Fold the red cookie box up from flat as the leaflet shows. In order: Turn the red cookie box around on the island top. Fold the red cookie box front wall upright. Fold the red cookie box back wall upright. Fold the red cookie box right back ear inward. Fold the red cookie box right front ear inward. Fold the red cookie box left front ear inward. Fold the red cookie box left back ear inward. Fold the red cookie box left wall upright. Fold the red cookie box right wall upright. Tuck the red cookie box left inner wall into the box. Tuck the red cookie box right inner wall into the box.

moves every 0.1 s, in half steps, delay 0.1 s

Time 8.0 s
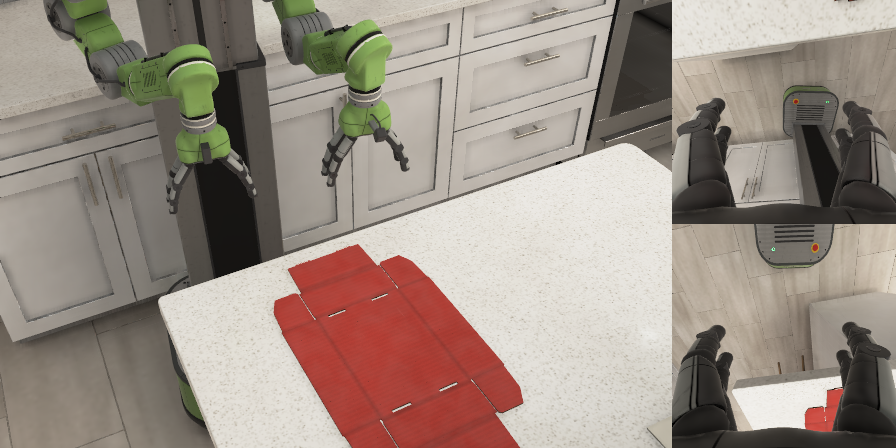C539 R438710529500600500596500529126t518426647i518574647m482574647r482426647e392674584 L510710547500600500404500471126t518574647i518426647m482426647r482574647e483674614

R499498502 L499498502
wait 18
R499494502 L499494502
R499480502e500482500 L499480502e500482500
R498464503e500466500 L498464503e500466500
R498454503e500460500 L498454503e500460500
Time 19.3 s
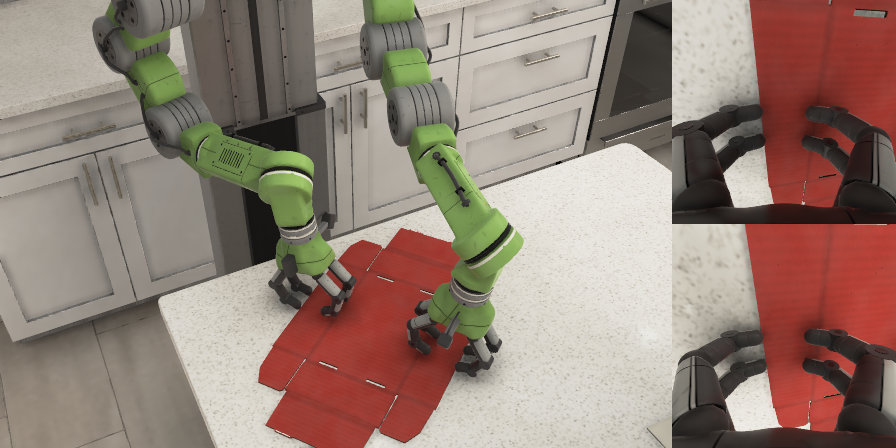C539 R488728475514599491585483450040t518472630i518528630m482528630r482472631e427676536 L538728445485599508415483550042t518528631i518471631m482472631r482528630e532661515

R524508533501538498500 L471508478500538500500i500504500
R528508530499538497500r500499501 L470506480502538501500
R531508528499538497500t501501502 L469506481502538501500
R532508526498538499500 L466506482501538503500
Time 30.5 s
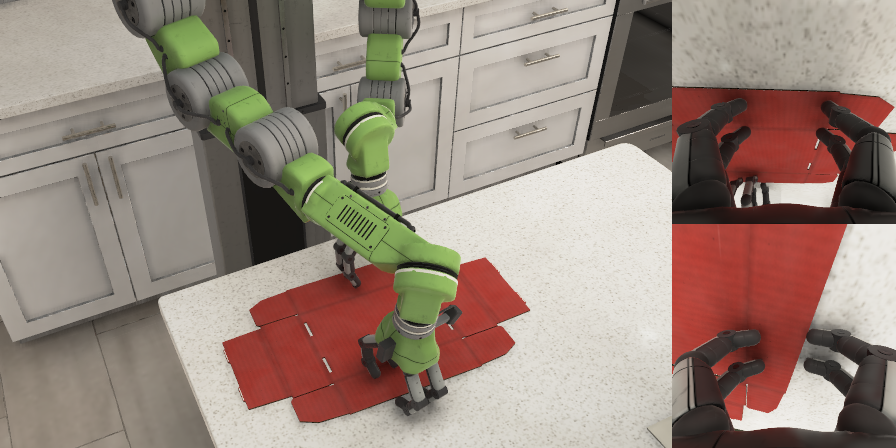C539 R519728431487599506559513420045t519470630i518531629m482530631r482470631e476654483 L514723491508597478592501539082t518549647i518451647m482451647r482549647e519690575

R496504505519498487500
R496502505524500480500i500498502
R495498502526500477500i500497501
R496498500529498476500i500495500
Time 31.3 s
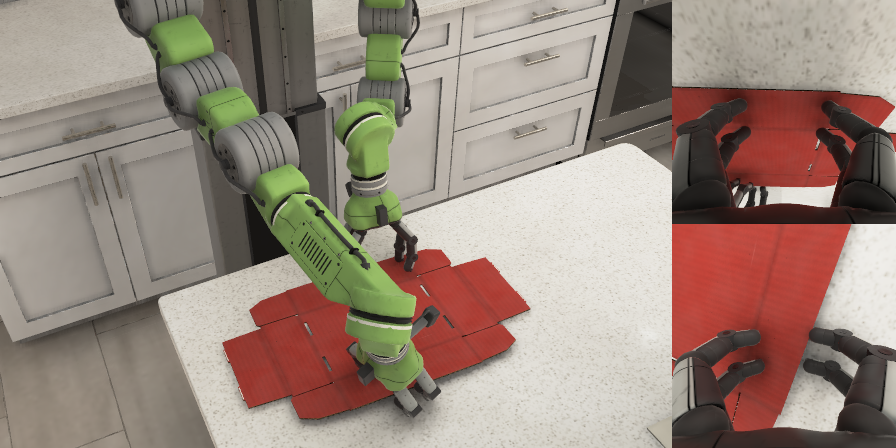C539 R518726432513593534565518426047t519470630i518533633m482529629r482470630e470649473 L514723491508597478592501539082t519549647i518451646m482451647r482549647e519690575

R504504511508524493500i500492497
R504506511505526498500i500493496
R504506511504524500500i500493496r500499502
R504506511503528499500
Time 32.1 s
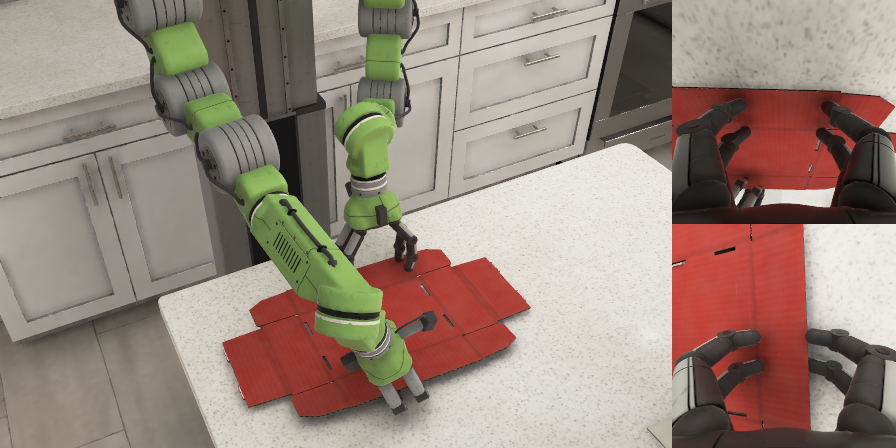C539 R521725434530591530533520408044t519470630i518529630m482531631r482470631e463653479 L514723491508597478592501539082t519549647i518451646m482451647r482549647e519690575

R507504510496518533500i500496498m500499501
R505504509497510536500i500496499m500498500r500500499 Lt501496501i500499502
R503502508499502537500i500497500m500496499r500501499
R498502508498492532500m500495498
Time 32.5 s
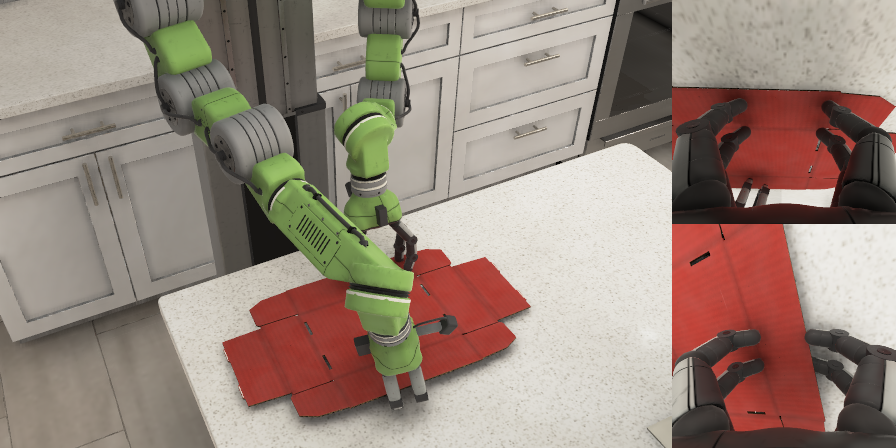C539 R521725435513596524515522404043t519470630i518528628m482534633r482469632e469649480 L514723491508597478592501539082t519549647i518451646m482451647r482549647e519690575

R492500507497476521500i500498501m500494497 Lt500496500
R489502510499466511500i500497502m500493497
R488500508500462504500m500496498
R490498502500470500500i500499501m500500499
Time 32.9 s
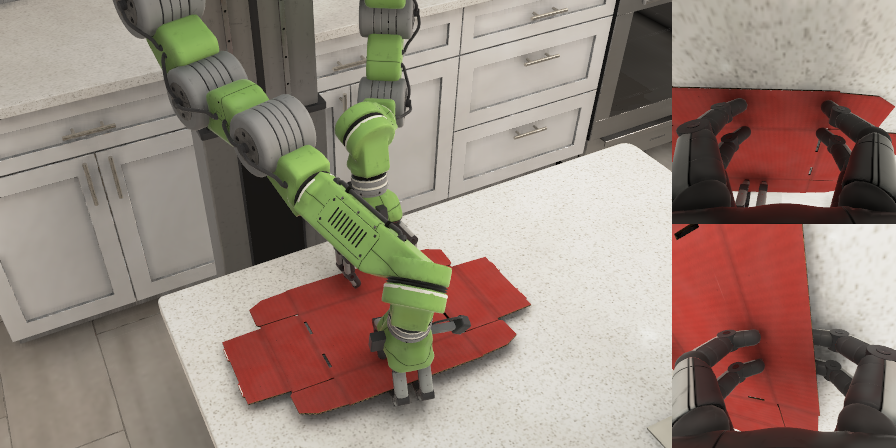C539 R520726436494597523525524406043t519470630i518528630m482529631r482470631e476645479 L514723491508597478592501539082t519549647i518450647m482451647r482549647e519690575

R494500499500486500500m500501500
Rm500502500
Ri500501500
Li500501502
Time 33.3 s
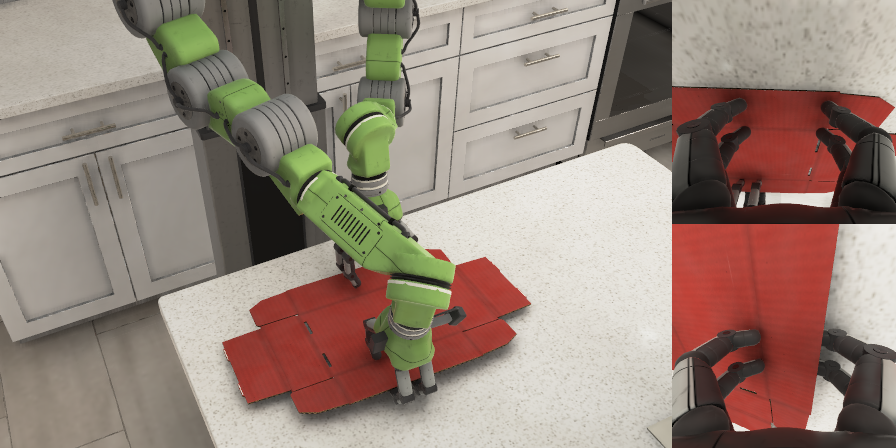C539 R519725436490597522538524411042t519470630i518527631m482529630r482470631e476645479 L514723491508597478592501539082t518549646i518450647m482451647r482549647e519690575

Ri500502500 L501512503t501502501i500496501m500496500r500504500
Ri500502500 L501490503t501503501i500495501
Ri500502500 L505478489503498497500
L512478464510498502500t500503500
L521486448515500505500i500500499
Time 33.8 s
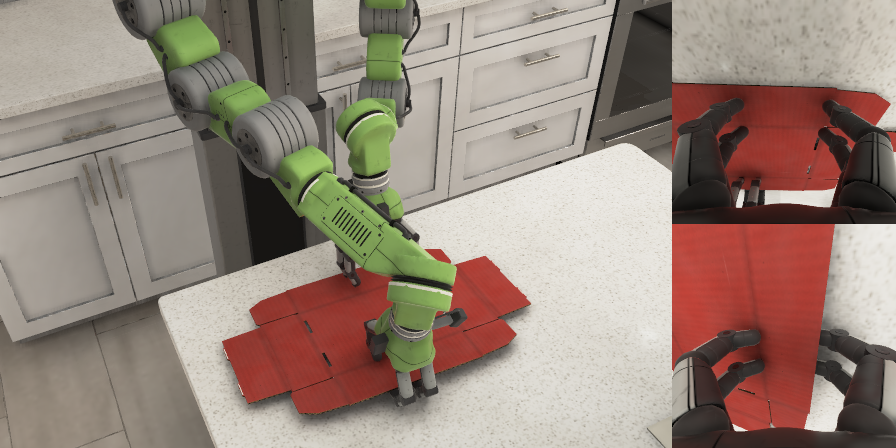C539 R519726436490597522538524411043t519470630i518529631m482530630r482470631e476645479 L515721491508597479592501539087t519550647i518447648m482448647r482552647e519689573

L524488443516502507500i500501499
L524498443518502508500t499501499
L526514444521500507500
R498500504 L520522456516500507500
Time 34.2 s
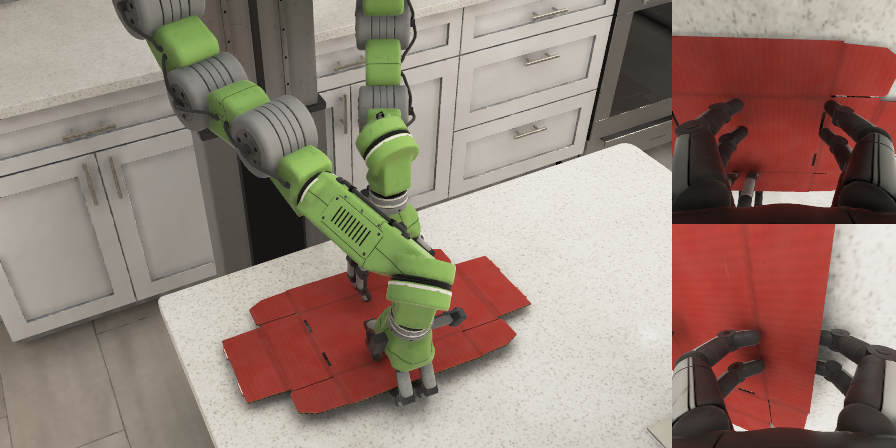C539 R519725436490597522538524411044t519470630i518530631m482530630r482470631e476645479 L520719478503600493592500539090t519553647i518447647m482447647r482552647e519683555

L509528480
R498494505 L501530498
R498484505502500501500m500499500 L498530508
R497474507504500502500i500498499e502492495 L498530508
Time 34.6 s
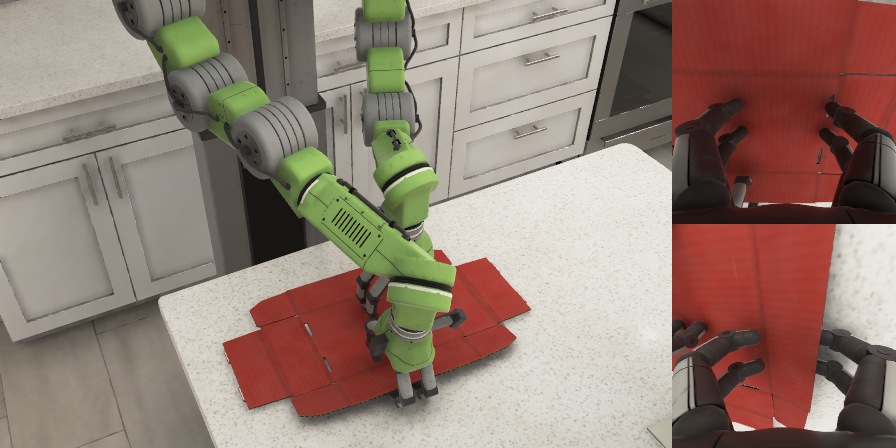C539 R519726436490597523538525411046t519470630i518532632m482532631r482470631e476646479 L523724472499600500592500539090t518553646i518447647m482447647r482553646e520682546

R496468509505500502500m500496499e501496498 L499530506
R494464513509500504500i500496498e501496498
R493464516511500505500m500495498e501494498 L499530506504500500500e500504504
R490468522513500506500m500495498e498492499 Lm500499500e500504504
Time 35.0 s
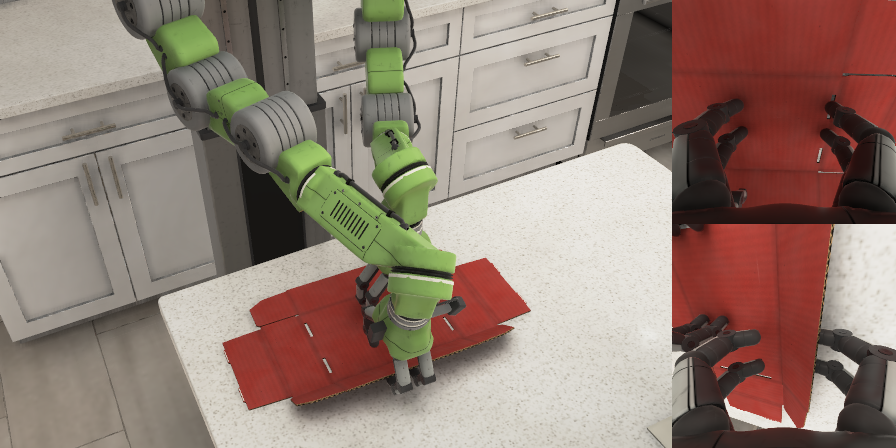C539 R518720438489596526537528412047t519470630i518533632m482533632r482470631e476644479 L523724472500600499592501539090t518553646i518447646m482447646r482554646e520683546

R483474527515500505500i500495497e496492500 Lr500499502
R475484530516500507500m500494497e494494499 Le499510506
R469494530518500508500i500494497e491498500 Li500500501
R464508530518500508500i500495498e490506498 Le500512504
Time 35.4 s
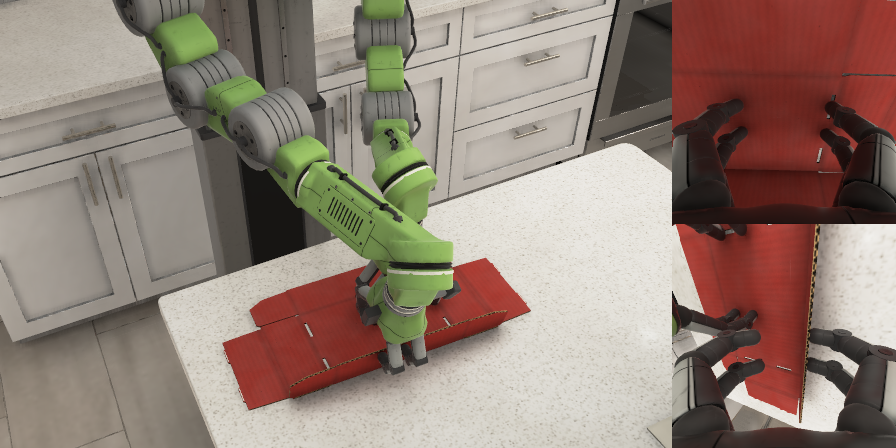C539 R514714444484592537536540416046t519470630i518531630m482531631r482470631e475643479 L523724472500600499592501539090t518553646i518447646m482447646r482554646e520682546

R466516526518500508500e492512494 Lr500499502
R469524521520500509500i500497500e497512488 Lr500499503
R471526515520500509500m500498501 Li500500502m500499501
R482516505509500504500i500499501
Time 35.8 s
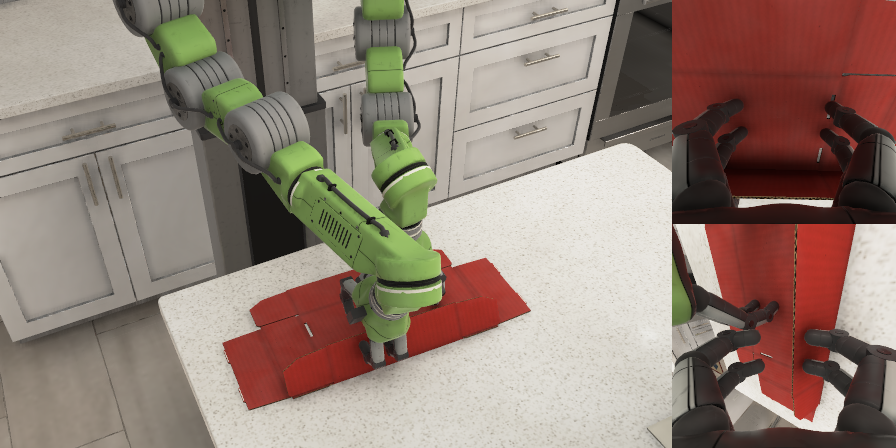C539 R507716450479585548533552422042t519470630i518528628m482527628r482470631e474645478 L523724472500600499592500539090t518553646i518447646m482447646r482554646e520682546

R496498489493500497500i500500502m500500502
R504490477486494492500i500501502m500501502
R507494470492480488500i500502502m500502502 Lm500498500r500498501
R507502466500470487500i500502502m500503501
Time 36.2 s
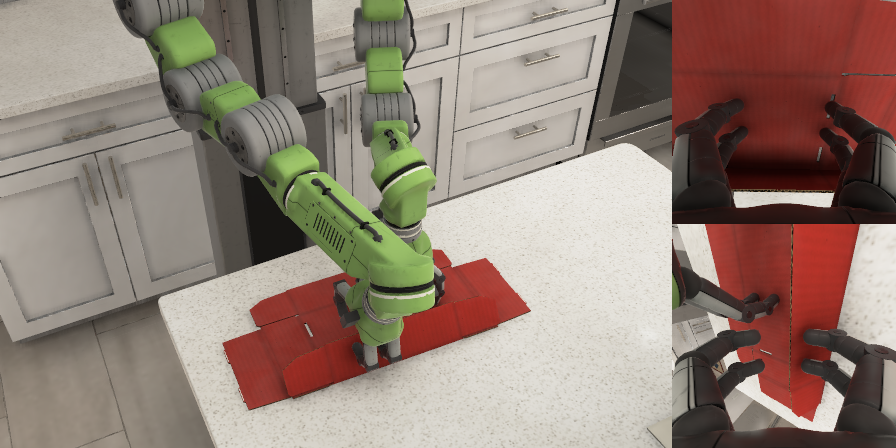C539 R506715448480586546536550421041t519470630i518527629m482527630r482470631e472646479 L523724472500600499592500539090t518553646i518447647m482448647r482553647e520682546

R507502466501466487500i500502502
R507496466500466487500t500497502i500507505m500506503r500496503 L499516506t500504501i500495501m500493500r500503502
R506490468500466485500t500493508i500512512m500511511r500490511 L498490508i500494501r500504502
R504484471500466485500t500486516i500516516m500511514r500490514 L498472508502492501500t500493500i500505500m500505500r500495500
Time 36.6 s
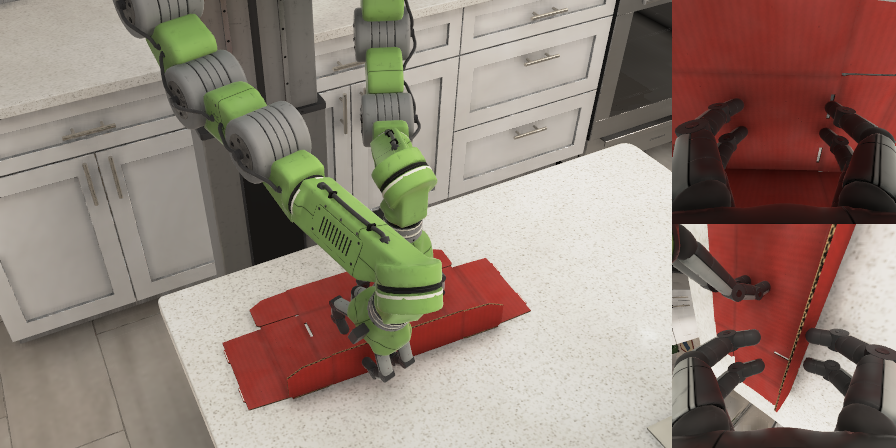C539 R507715441479589541558545432045t519469631i518531632m482530631r482469631e475646475 L523724472500600500592500539091t518554646i518447647m482446647r482553647e520682546

R501476478500466485500t500484514i500517512m500515512r500486512 L498462505497476501500t500486497m500510500
R496470489500468485500t500489508i500509505r500490506 L496468509496466500500m500510500r500494499
R493468497498468486500t500492502i500503500 L492474514495462502500t500492496i500509497m500511496r500493498
R489472504500466487500t500498499i500499499 L488480517497462503500i500510493m500511492r500490492
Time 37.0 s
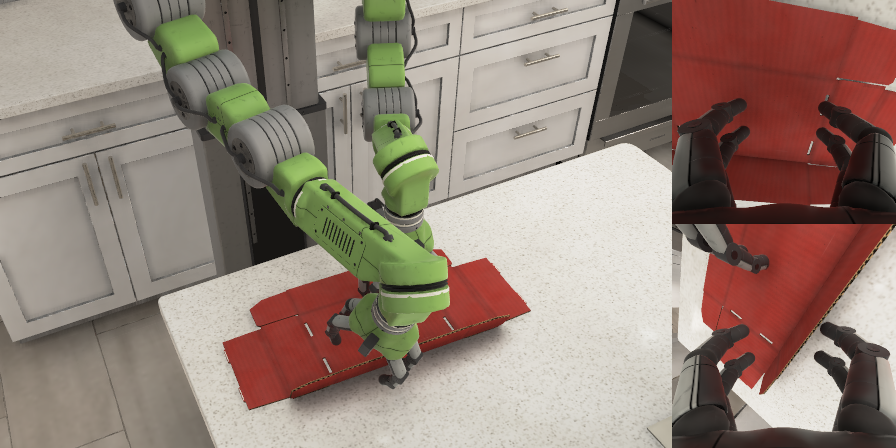C539 R508710435479591537578538450081t519453647i518550647m482547646r482454646e475645474 L523718472500600499585501552077t518544645i518451647m482451647r482549647e520679547

R487474509500466485500 L485488519497462501500t500495494i500512489m500512488r500489490
R484480515502468486500 L484496521497462501500t500493490i500512486m500512487r500488485
R484486521501468487500 L483498523497464503500t500490491i500505496m500502499r500495496
R485492524501468487500 L483498523495464502500t500492499i500506501m500505501r500493501
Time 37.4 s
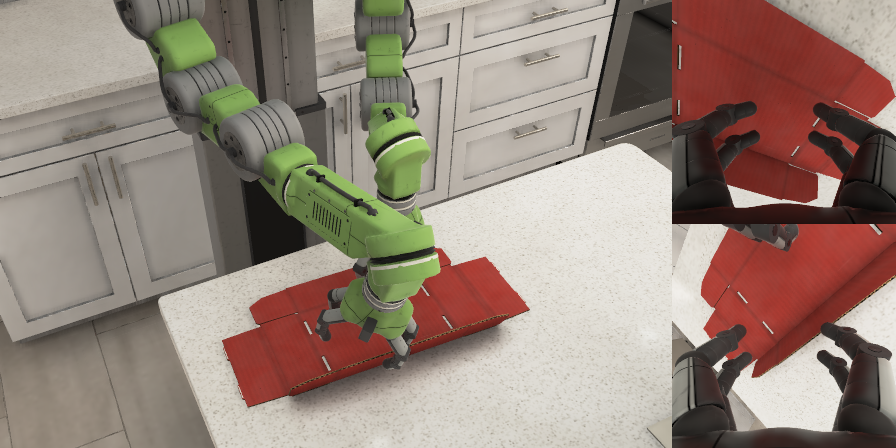C539 R506705436481593531591529469083t519450646i518549647m482549647r482451646e471646479 L520715476499600496569503572059t518538640i518463639m482464638r482537639e519677552

R486498526501466487500 L482500525496462500500t500504504i500500497m500500497r500499497
R490508526501466487500 L482502525497462501500t500503500i500502495m500502494r500498495
R493516525501468487500 L483502523497462503500t500501495m500500495e497488530
R495524520502468486500 L483504523497462503500t500495493i500501498m500501498r500499498
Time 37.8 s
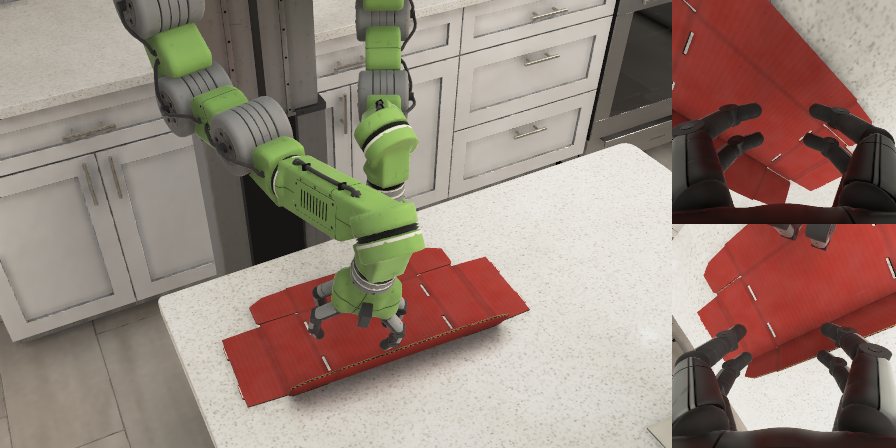C539 R503704440483595527598519493082t519451646i518549646m482549647r482451646e467650486 L517715480500600493546506589048t518534638i518469634m482469634r482531634e519677559

R500528515502468486500 L483504523497464501500t500493496i500507497m500508497r500493497
R503532512501468487500 L483504523496464500500t500500499i500501500m500501500r500499500
R507532508500466487500 L483504523496462500500t500500501i500504499m500504499r500496499
R508536506500470487500 L483506523497462503500t500501500i500497501m500497501r500503501
